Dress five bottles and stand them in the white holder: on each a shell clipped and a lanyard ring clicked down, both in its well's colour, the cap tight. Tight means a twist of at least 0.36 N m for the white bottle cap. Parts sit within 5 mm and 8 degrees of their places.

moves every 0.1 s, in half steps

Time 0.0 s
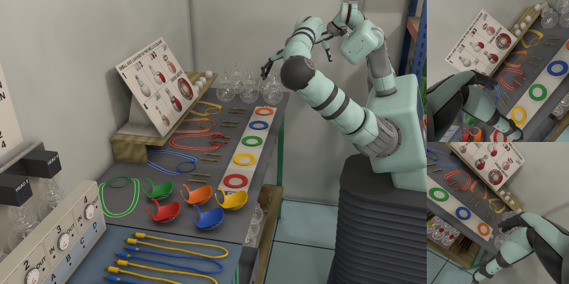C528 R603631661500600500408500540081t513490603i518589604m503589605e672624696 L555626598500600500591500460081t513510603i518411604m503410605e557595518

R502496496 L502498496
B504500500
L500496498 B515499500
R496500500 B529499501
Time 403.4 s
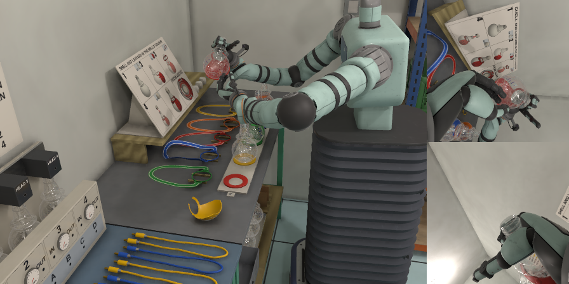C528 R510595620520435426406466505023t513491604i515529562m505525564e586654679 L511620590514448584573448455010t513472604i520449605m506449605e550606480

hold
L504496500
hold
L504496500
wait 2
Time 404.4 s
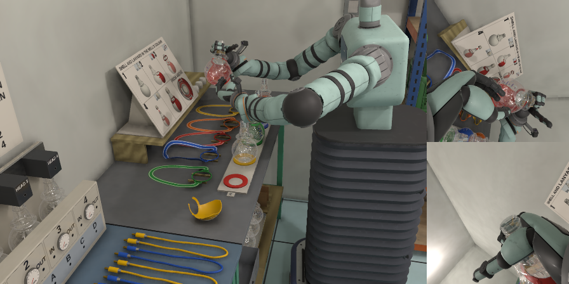C528 R508598612515445418403477498023t513491604i515529562m505525564e583647685 L511621586514461591580450467020t512477604i520444605m506444605e554601476

R488526409545510487500 L499538420452486533500
R490526407545514493500 L500546408450488537500
R494526407544516495500 L504552404448490537500
R498528412542518495500 L506556402446490535500
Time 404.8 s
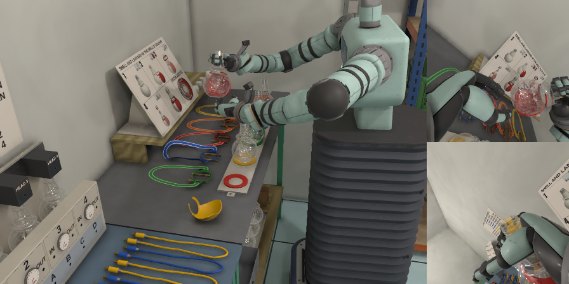C528 R504606589502477403401487501023t513491604i515529562m505525564e574637684 L510634565507506600595469495028t512481604i520441605m506440605e566593466

R501530416540520497500 L510558400446492535500
R505534418538520498500e463488452 L512560399448494535500
R509540416536520498500 L512560399446494535500
R511548417534520498500 L510560398446496535500
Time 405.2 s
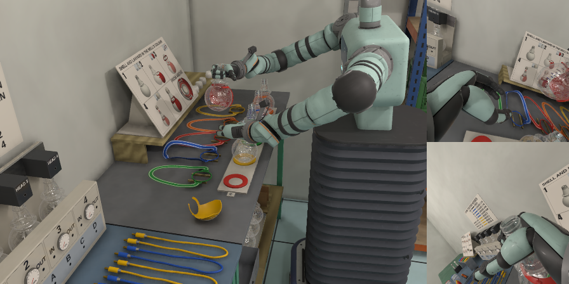C528 R504616570487505401402487512023t513491604i515529562m505525564e567635673 L512649541494546589600496508028t512481604i520441605m506440605e577587461

R513552419528520498500 L510558400446498535500
R515558423524520498500e495528416 L510558402444498533500
R516564429520518497500e505532416 L508558406444498533500
R518568433514516497500e517540417 L505556416444500533500
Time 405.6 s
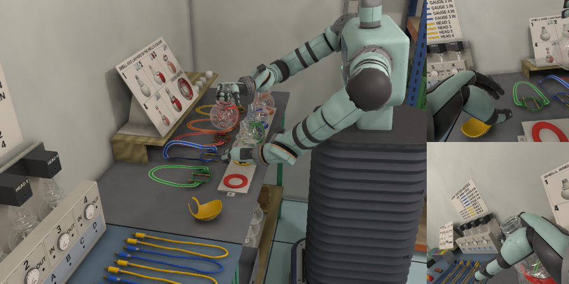C528 R506630553474524406404485523023t513491604i515529562m505525564e566641655 L513664518477574563597525505028t512481604i520441605m506440605e583585459

R518576439504516494500e529546420 L501550428446502529500
R515580445498512494500e537546426 L498544440450504527500
R515580455489508491500e534536444 L497540458454506525500
R512576467481504489500e520520463 L496534472459506521500
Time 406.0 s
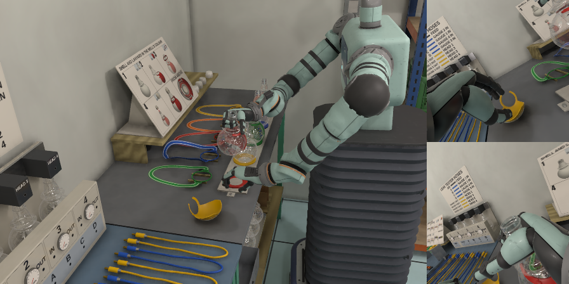C528 R509648540467524409406491532023t513491604i515529562m505525564e573651640 L511676503461586533589544489028t512481604i520441605m506440605e582589459

R507562480479500491500e511510479 L493526486465506518500
R504550494480498493500 L492522496471504514500
R504544500488498495500 L490522503481502509500
R504538502 L488524507492502503500e471522512
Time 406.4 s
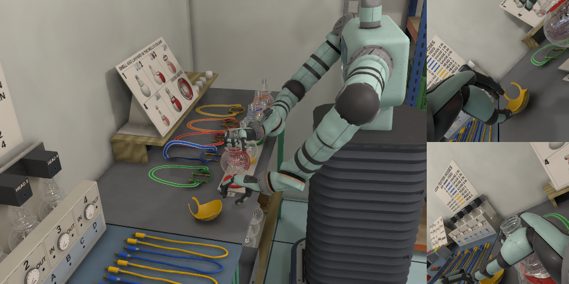C528 R510661537469513406405500532023t513491604i515529562m505525564e577655637 L509682500453587516583550476028t512481604i520441605m506440605e577594460

R504520502 L494514504
hold
L502496502
hold
hold
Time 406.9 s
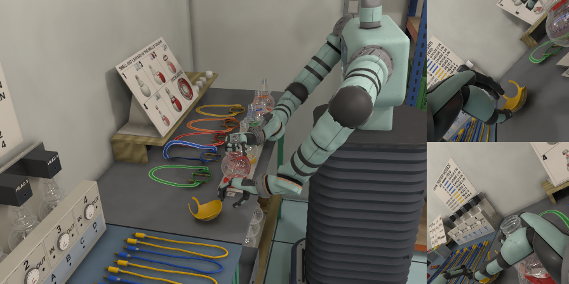C528 R510664537469513406405501532023t513491604i515529562m505525564e579657636 L508684501453587515583550475028t512481604i520441605m506440605e575596461

hold
hold
R502494502 L500496502
hold
R502496502
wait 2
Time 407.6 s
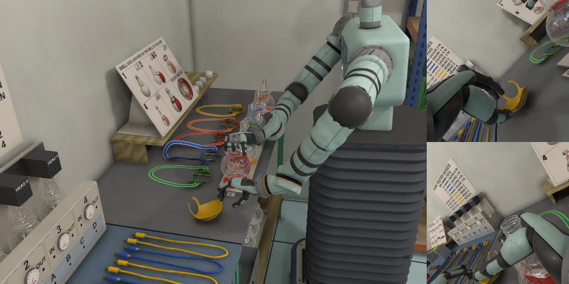C528 R510663537469513406405501532023t513491604i515529562m505525564e579656636 L507684501453587515583550475028t512481604i520441605m506440605e575596461

R502506500
R502514500
R502516500
R502514500
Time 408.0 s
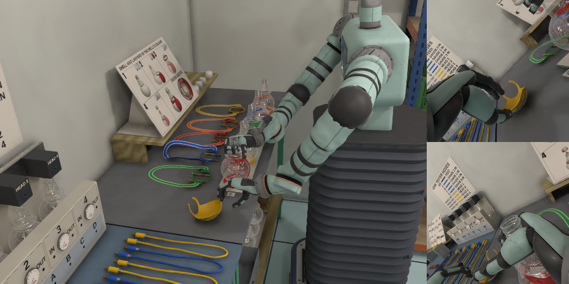C528 R510666537469513406405501532023t513491604i515529562m505525564e581658634 L507684501453587515583550475028t512481604i520441605m506440605e575596461

R502512502
R502508502
R502506502
R502506502
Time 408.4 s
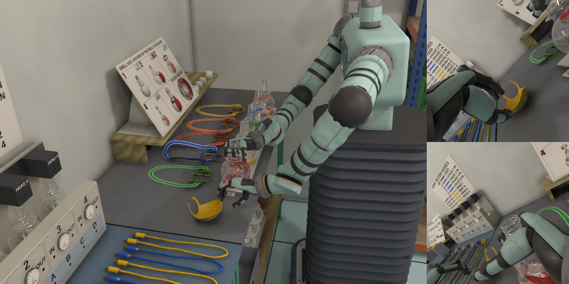C528 R510669537469513406405500532023t513491604i516529562m505525564e583659633 L507684501452587515583550475028t512481604i520441605m506440605e575596461

hold
hold
Ri500501497m500501497
R500500502i500500499m500500499
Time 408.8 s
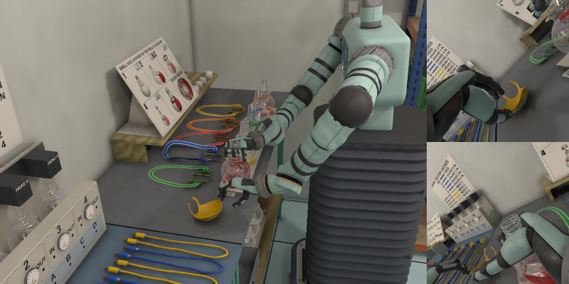C528 R510669537469515406405500532023t513491604i516529562m505525564e583659633 L507684501452587515583550475028t512481604i520441605m506440605e575596461

Ri500501500m500501500
R502498502t500498500i500501501m500501501
Rt500497499m500502500 L502496502
R502498502t500497499i500502501m500502501
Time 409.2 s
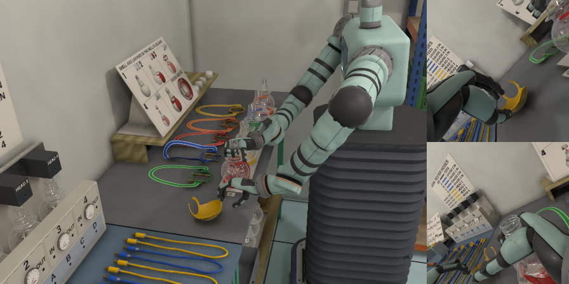C528 R509669537469515406405500532025t513490603i516529564m505525566e583659633 L507684501453587515583550475028t512481604i520441605m506440605e575596461

Ri501508519m499512518
Ri504533539m499534533
Rt500501500i505560536m499560533
Ri504548523m501550522
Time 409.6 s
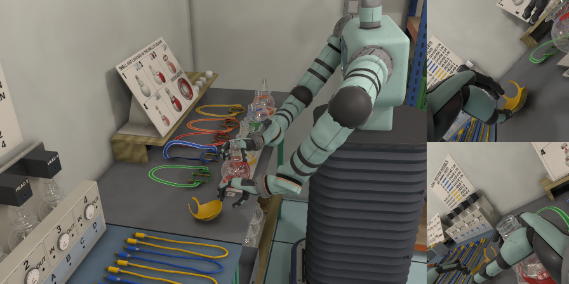C528 R509669537469514406405501532054t513488603i520556602m504554598e583659633 L507684501453587515583550475028t512481604i520441605m506440605e575596461

Ri499529503m501532507
R504494502i499507499
R504494502500500500500i499502499m500504500
R502496502i500503499
